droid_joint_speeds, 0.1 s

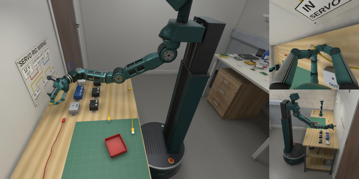R joints 1 53 45 79 -53 103, 773 156 99, 46 56 -69, -44 -54 -72, 6, tips 0 4 141, 13 7 151, -13 8 151. Torso joints 511. Base. Camera 324 857 701, -6 -82 -57, -100 3 6

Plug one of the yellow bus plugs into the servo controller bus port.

[0.00, 0.01, -0.04, 0.02, 0.01, -0.04, 0.83, 0.000, 0.000, 0.000, 0.000, 0.000, 0.000, 0.005, 0.000, -0.010, 0.090, 0.000, 0.000, 0.00]
